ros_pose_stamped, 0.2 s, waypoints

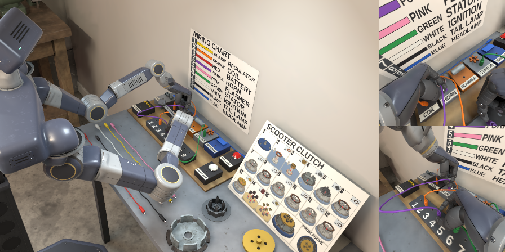R 585 40 72, -23 51 -83, 91 41 0, 8, tips 15 30 125, 15 63 125, 7 43 74, -10 40 66, -22 39 59. L 697 92 79, -10 -28 -96, -98 18 5, 0, tips 12 -43 123, 19 -46 123, 6 -44 69, -10 -40 61, -21 -39 55. Base. Camera -100 -1022 1114, 46 62 -63, 82 -57 4
right_pose: {position: {x: 0.5853, y: 0.0397, z: 0.0722}, orientation: {x: -0.518, y: -0.804, z: -0.160, w: 0.245}}
right_gripper: {position: 0.0080}
right_thumb: {thumb_x: 0.0149, thumb_y: 0.0302, thumb_z: 0.1247}
right_index: {index_x: 0.0152, index_y: 0.0630, index_z: 0.1255}
right_middle: {middle_x: 0.0066, middle_y: 0.0434, middle_z: 0.0736}
right_ring: {ring_x: -0.0098, ring_y: 0.0402, ring_z: 0.0656}
right_little: {little_x: -0.0217, little_y: 0.0393, little_z: 0.0591}
left_pose: {position: {x: 0.6972, y: 0.0920, z: 0.0791}, orientation: {x: 0.635, y: -0.758, z: 0.076, w: 0.128}}
left_gripper: {position: 0.0000}
left_thumb: {thumb_x: 0.0119, thumb_y: -0.0431, thumb_z: 0.1227}
left_index: {index_x: 0.0192, index_y: -0.0462, index_z: 0.1234}
left_middle: {middle_x: 0.0065, middle_y: -0.0435, middle_z: 0.0686}
left_ring: {ring_x: -0.0099, ring_y: -0.0399, ring_z: 0.0609}
left_little: {little_x: -0.0208, little_y: -0.0395, little_z: 0.0554}
base: {forward: 0.0000, left: 0.0000, turn_left: 0.000}

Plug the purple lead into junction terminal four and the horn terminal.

right_pose: {position: {x: 0.5861, y: 0.0405, z: 0.0715}, orientation: {x: -0.518, y: -0.804, z: -0.159, w: 0.244}}
right_gripper: {position: 0.0084}
right_thumb: {thumb_x: 0.0151, thumb_y: 0.0303, thumb_z: 0.1247}
right_index: {index_x: 0.0150, index_y: 0.0626, index_z: 0.1258}
right_middle: {middle_x: 0.0066, middle_y: 0.0435, middle_z: 0.0738}
right_ring: {ring_x: -0.0098, ring_y: 0.0401, ring_z: 0.0656}
right_little: {little_x: -0.0215, little_y: 0.0394, little_z: 0.0592}
left_pose: {position: {x: 0.6979, y: 0.0948, z: 0.0715}, orientation: {x: 0.636, y: -0.756, z: 0.078, w: 0.134}}
left_gripper: {position: 0.0010}
left_thumb: {thumb_x: 0.0169, thumb_y: -0.0591, thumb_z: 0.1167}
left_index: {index_x: 0.0197, index_y: -0.0336, index_z: 0.1165}
left_middle: {middle_x: 0.0065, middle_y: -0.0436, middle_z: 0.0664}
left_ring: {ring_x: -0.0099, ring_y: -0.0400, ring_z: 0.0586}
left_little: {little_x: -0.0207, little_y: -0.0395, little_z: 0.0539}
base: {forward: -0.0002, left: 0.0003, turn_left: 0.000}
